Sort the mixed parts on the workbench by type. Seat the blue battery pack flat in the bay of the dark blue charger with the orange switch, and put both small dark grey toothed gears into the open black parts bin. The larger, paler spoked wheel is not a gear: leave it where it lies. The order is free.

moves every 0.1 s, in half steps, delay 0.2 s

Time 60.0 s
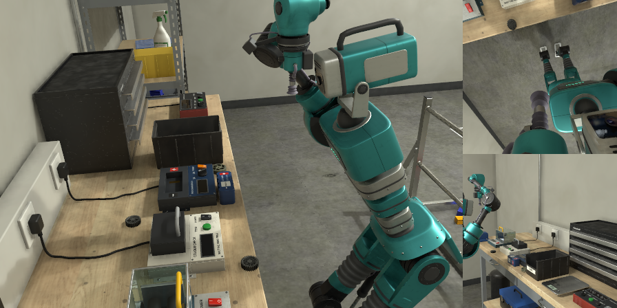C528 R528584479500600501489499599040e524573542

hold
R495518494500498500500
R489546485500496500500
R480570476500494500500
R471582468500494500500
R467590467500492500500
R469592471500492500500
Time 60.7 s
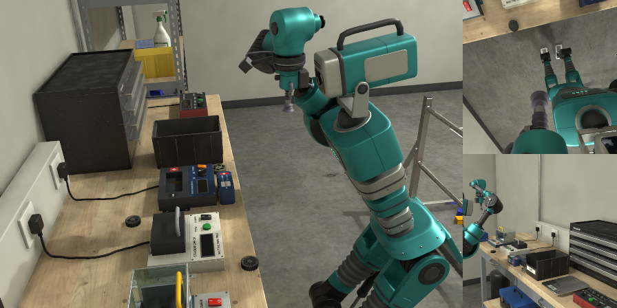C528 R524598474500600501485499599040e517580540

R471592475500492500500
R473590476500492500500e474540489
R472590473497492500500e476540488
R472590470497492500500e478544482
R471590468500492500500
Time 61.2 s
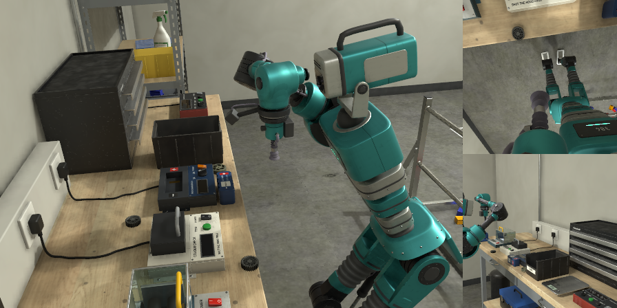C528 R516624466500600501477499597040e509592537

R466588464500494500500
R468588465499492502500
R473588469499492502500
R475588470499492502500
R473590469500492500500e498548472
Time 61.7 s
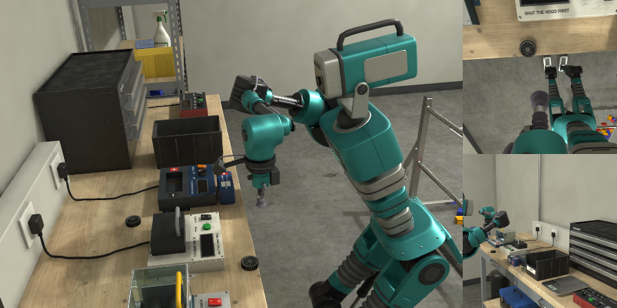C528 R507649457499600501470499595040e504606529

R472580473500494500500e500544476
R479566481e500538483
R488544489497498500500e499526492
R495518497e498508499
hold
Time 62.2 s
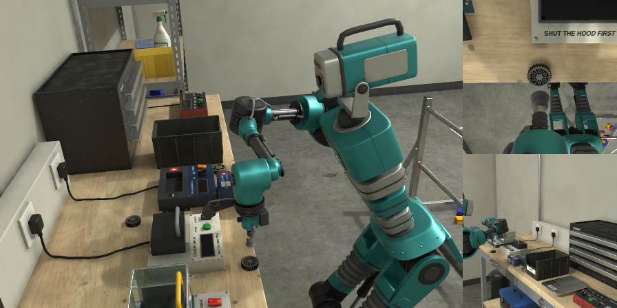C528 R501669451500600501465499594040e504618523

hold
hold
hold
R498522499500500500460
R497542500
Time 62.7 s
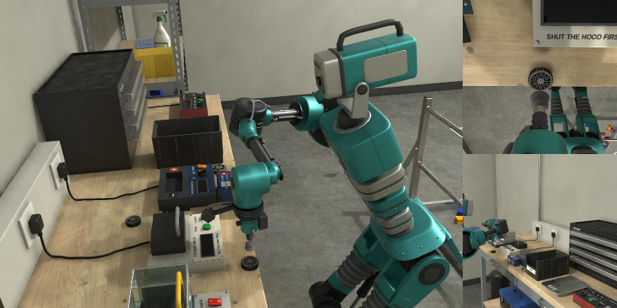C528 R501669451499600501465499594040e504617523

R500542500
R500534500
R500526500
R500518500
R502510501
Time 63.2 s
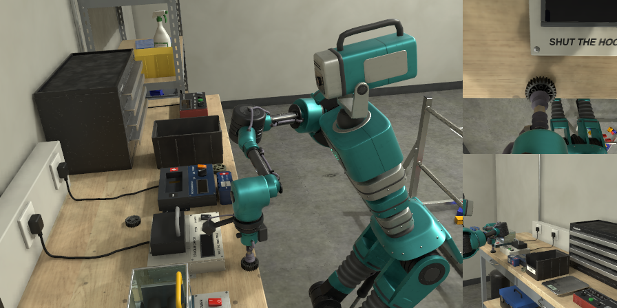C528 R501679451499600501465499594000e503623523

R503502500
R500484500
R497462500
R496440509
R496430519e498456520
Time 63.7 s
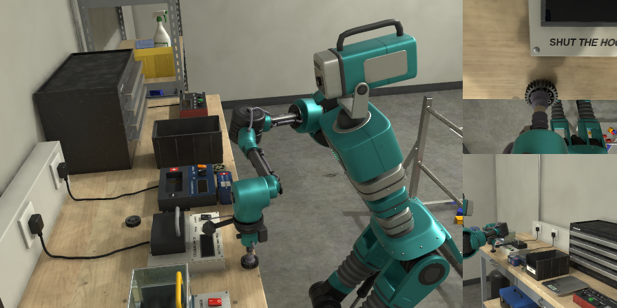C528 R501675451499600500465499594000e503622523

R494434530
R490446535
R492470521
R497490508
hold
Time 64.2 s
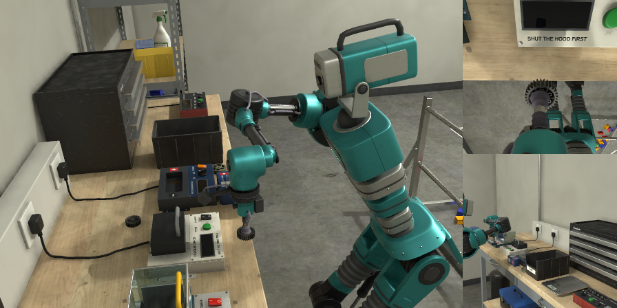C528 R499660458499600500465499594000e502613530

R500500500
R500496500
R494470505
R487446518
R476452552
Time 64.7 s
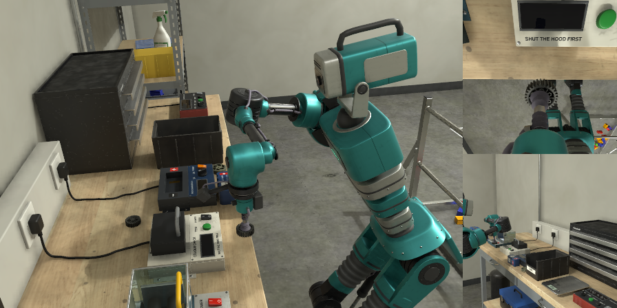C528 R498657458499600500465499594000e502611531

R467472582e482480578
R462486596
R461494597
R462496596
R464494597
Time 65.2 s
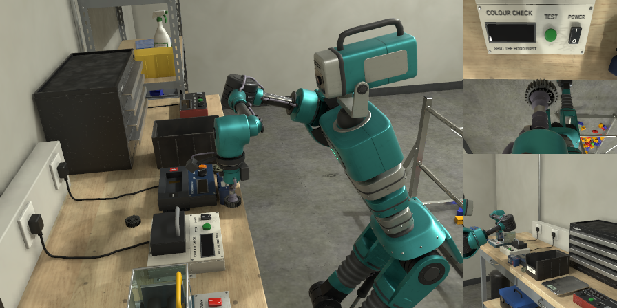C528 R490650479499600500465500594000e498608552

R463492598e506498589
R459490596
R462488593
R463490591
R462492593
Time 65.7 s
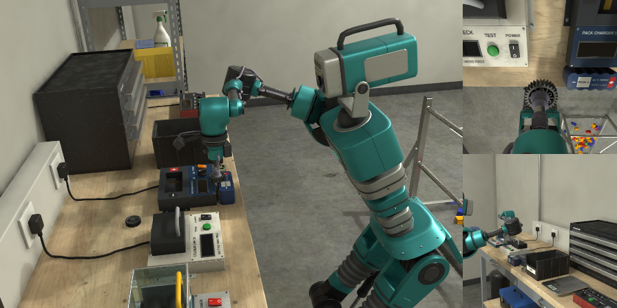C528 R480647506499600500465500594000e500609576

R461496595
R463496594e525506562
R466494594e529504559
R463494594e526506550
R459498593
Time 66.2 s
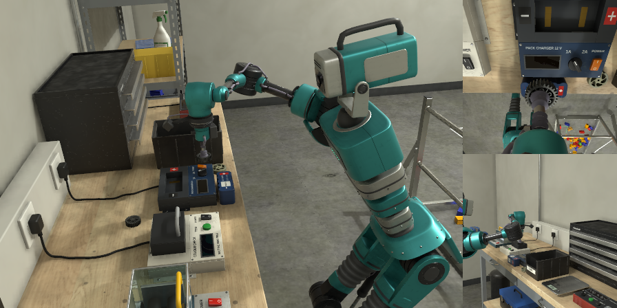C528 R470645533499600500465500594000e507612595

R459496596
R462492600
R463492601
R462492603
R463492601e518498520
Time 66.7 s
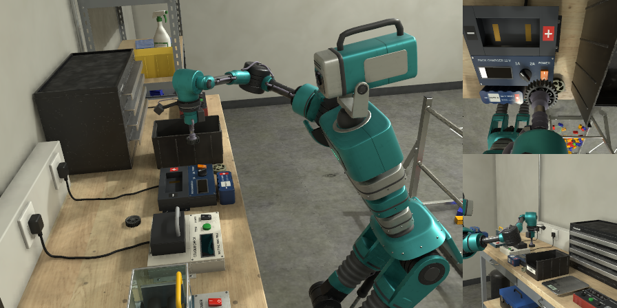C528 R459644560500600500465500594000e513615606

R464494597
R463506594
R466524591
R473548574
R481572555
